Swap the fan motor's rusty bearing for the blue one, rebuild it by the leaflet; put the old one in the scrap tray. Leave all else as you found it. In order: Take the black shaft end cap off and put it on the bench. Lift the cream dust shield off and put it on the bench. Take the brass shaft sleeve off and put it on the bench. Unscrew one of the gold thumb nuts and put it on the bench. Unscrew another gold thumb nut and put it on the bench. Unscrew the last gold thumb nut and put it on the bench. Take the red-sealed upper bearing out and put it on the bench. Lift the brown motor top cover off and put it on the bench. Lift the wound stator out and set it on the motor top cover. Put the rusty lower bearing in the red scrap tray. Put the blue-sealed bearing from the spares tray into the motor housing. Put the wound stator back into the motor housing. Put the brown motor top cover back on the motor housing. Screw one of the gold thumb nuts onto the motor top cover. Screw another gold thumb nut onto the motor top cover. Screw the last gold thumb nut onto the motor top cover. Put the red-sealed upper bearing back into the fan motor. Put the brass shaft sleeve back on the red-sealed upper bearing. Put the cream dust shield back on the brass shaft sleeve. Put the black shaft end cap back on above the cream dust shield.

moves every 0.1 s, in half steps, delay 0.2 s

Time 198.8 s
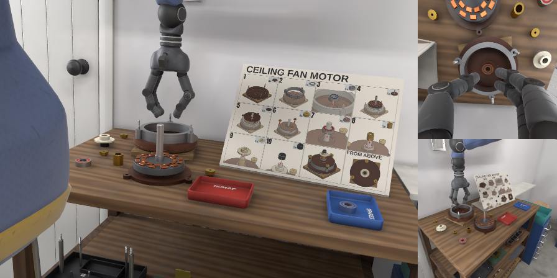C515 R474557528500600500403500523032t500472677i515526678m485527679e534432444

hold
hold
R496496498
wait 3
R499528498
R499556498
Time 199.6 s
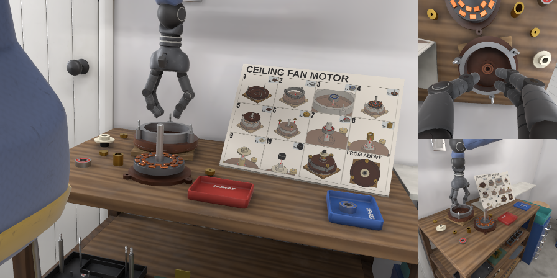C515 R474557528500600500403500523032t500472677i515526678m485527679e534432444

R497562499
R496548500
R497530499
R499516498e496512505
